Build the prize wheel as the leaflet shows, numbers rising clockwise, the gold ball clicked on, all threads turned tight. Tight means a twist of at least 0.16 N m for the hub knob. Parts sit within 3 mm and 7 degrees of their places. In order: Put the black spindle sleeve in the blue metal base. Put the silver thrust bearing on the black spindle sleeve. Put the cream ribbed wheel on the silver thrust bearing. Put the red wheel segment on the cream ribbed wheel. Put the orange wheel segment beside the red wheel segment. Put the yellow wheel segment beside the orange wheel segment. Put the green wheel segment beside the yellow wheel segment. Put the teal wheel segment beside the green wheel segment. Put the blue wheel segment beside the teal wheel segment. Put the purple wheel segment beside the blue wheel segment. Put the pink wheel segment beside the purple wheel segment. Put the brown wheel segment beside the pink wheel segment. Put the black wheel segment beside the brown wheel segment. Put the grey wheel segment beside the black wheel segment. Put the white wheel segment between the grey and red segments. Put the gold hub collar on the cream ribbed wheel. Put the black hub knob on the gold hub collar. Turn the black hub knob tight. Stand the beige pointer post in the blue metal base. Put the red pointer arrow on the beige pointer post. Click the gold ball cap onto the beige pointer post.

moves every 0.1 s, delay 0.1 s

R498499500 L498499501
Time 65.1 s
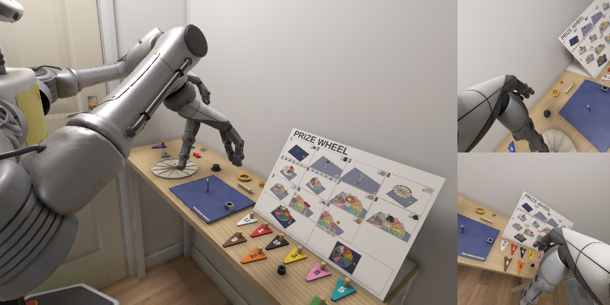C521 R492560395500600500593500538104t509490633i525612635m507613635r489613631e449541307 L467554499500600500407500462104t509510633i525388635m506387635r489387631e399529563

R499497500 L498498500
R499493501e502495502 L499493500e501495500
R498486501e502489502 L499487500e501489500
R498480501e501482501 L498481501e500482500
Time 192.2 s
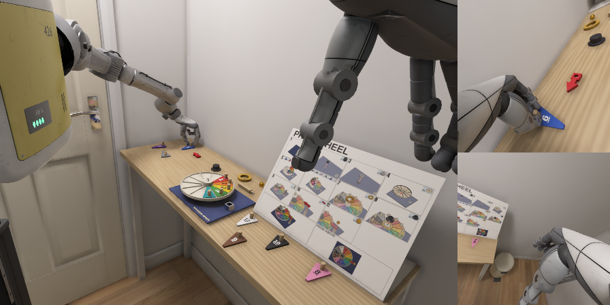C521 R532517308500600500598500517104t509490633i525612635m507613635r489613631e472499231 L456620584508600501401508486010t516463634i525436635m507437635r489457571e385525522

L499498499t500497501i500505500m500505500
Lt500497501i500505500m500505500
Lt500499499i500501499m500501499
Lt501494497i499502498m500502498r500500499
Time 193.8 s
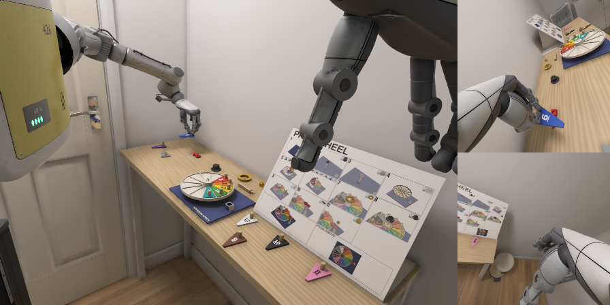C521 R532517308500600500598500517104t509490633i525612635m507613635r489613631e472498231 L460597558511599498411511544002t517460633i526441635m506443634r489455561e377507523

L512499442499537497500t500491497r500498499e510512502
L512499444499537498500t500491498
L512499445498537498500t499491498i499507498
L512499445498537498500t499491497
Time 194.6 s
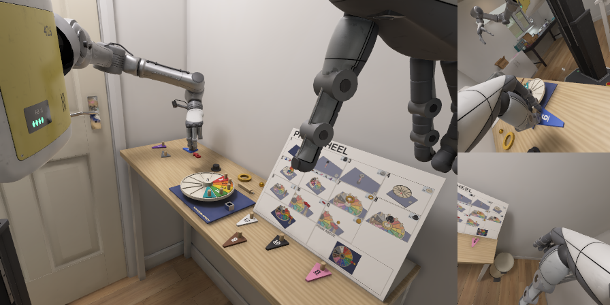C521 R532517308500600500598500517104t509490633i525612635m507613635r489613631e472498231 L468597512507598484494516599002t517460634i526441636m506443635r489453560e388519524

L514499443497537499500t499490497e540525498
L514499441497536499500t499490496e544525496
L514499439498536500500t499490496e548526493
L515499437498535500500t499490496
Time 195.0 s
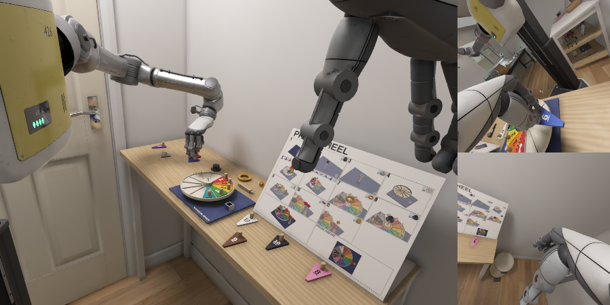C521 R533517308500600500598500517104t509490633i525612635m507613635r489613631e472499231 L472597488498598479545520587001t517460634i526441635m506443635r489453560e403529522

L515499436498533500500t499490497
L515500436498529500500t499490497e557520483
L513503439498525501500t499490497e558509483
L510508453498518501500t499490497e548504484
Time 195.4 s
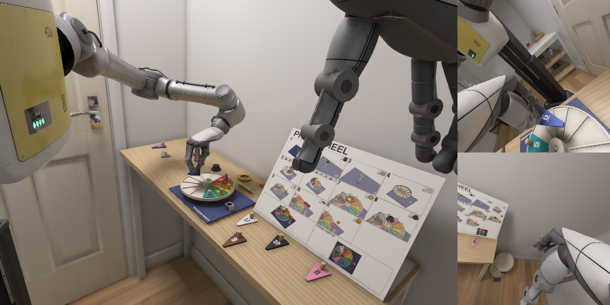C521 R533517308500600500598500517104t509490633i525612635m507613635r489613631e472499231 L477598461488597480579521558001t517460634i526441635m506443635r489453560e424539516

L506512469499511500500t499490497e532504487
L502513486499505499500t499490497e517504492
L499512496t499490497e506504496
L498508500t498491497m501501499
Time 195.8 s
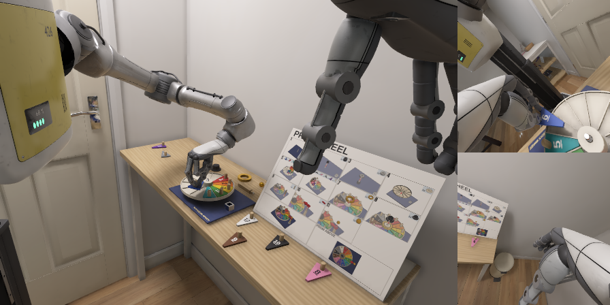C521 R533517308500600500598500517104t509490633i525612635m507613635r489613631e472498231 L479603449485597481587523545001t517460634i526441635m506443635r489453560e438541510

L499504501t498493498i498506498
L499502501500500500500t498493498
L499500500t498493498
Lt498493498m500501500
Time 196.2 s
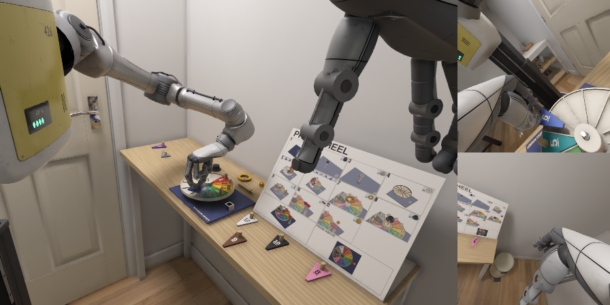C521 R533517308500600500598500517104t509490633i525612635m507613635r489613631e472498231 L479605450485597480587523545002t517460634i526441636m507443635r489453560e438542509

L499499500t498492498
Lt498492498
Lt498492497
Lt498492497
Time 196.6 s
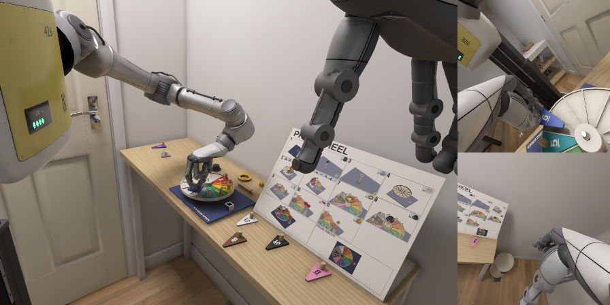C521 R532517308500600500598500517104t509490633i525612635m507613635r489613631e472498231 L479605450485597480587523545002t517460634i526441636m507443635r489453560e438542509

Lt498492497m500502499
Lt498492497i498507497
Lt498491497
Lt498491497
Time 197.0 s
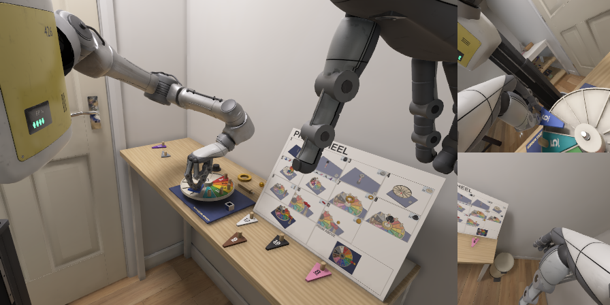C521 R533517308500600500598500517104t509490633i525612635m507613635r489613631e472498231 L479605450485597480587523545002t517460634i525441635m507443635r489453560e438542509

L499500501t498491497
Lt498490497
Lt498490497
Lt498490497i499508497
Lt498490497
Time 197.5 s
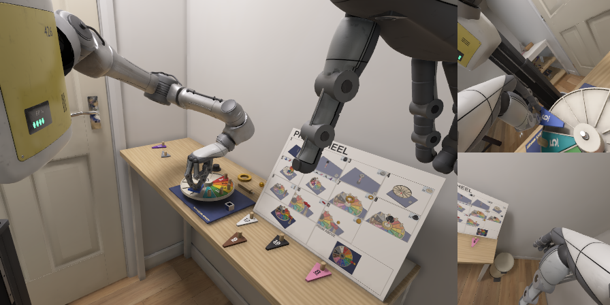C521 R533517308500600500598500517104t509490633i525612635m507613635r489613631e472498231 L479605450485597480586523545002t517460634i526441635m507443635r489453560e438542509

L499502500499500501500t498490497i498508497m500502499
L500508501496501502500t498490497
L500511502496502502500t498490497
L500509502t498490496
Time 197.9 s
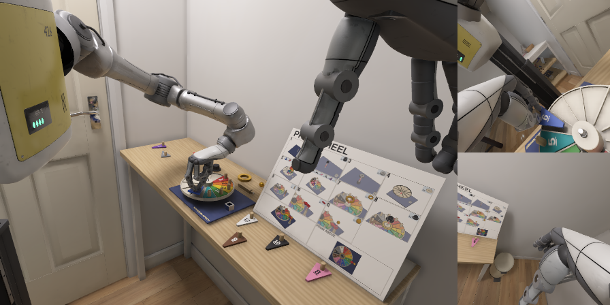C521 R532517308500600500598500517104t509490633i525612635m507613635r489613631e472498231 L479607450482596477586526543002t517460634i526441635m507443635r489453560e439543509

L500505504t498490496
L501502507500500500500t498490496
L501501508501500500500t498490497
L501501507503500499500t498490497
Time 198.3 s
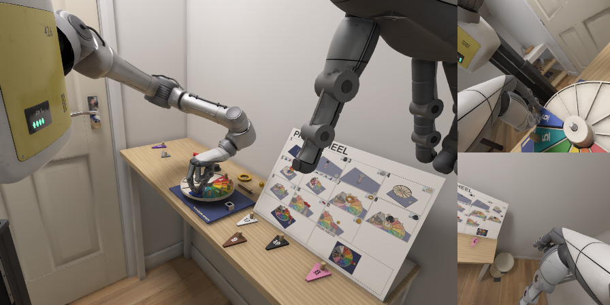C521 R532517308500600500598500517104t509490633i525612635m507613635r489613631e472498231 L480609452482596477586527542002t517460633i526441635m507443635r489453560e439544508

L500502503506500498500t498490497
L498504497510500496500t498490497
L497504495510501496500t499495499i499504499m500502500
L498502497506501498500t500501500i500501500m500501500
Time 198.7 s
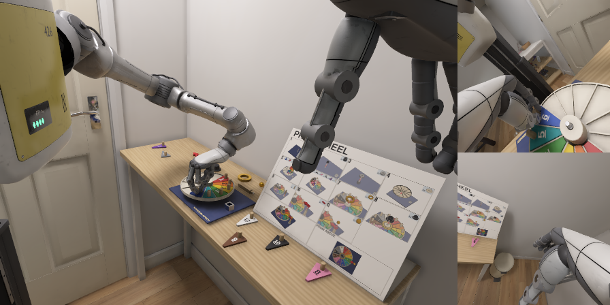C521 R533517308500600500598500517104t509490633i525612635m507613635r489613631e472498231 L480611453486598487588519545002t517459634i526440635m507442635r489453560e439544508

Li500499500m500499500
hold
Lt500501500m500498500
Lt500502500i500499500
Lt499506500i499495499m500494499
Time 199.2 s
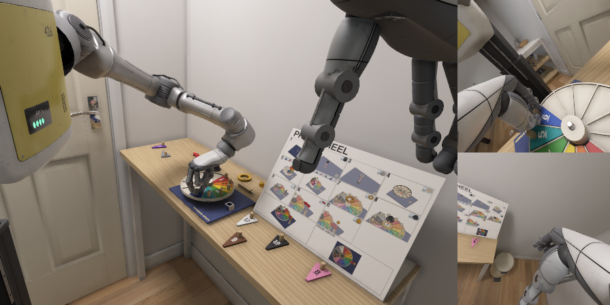C521 R533517308500600500598500517104t509490633i525612635m507613635r489613631e472498231 L480611452487599490588516544006t517461634i526438636m507441636r489453560e440544508

Lt499507500i499494499m500490499r500502505
Lt499508500
Lt499506500i500499500m500497500r500501506
Lt499505501r500501506
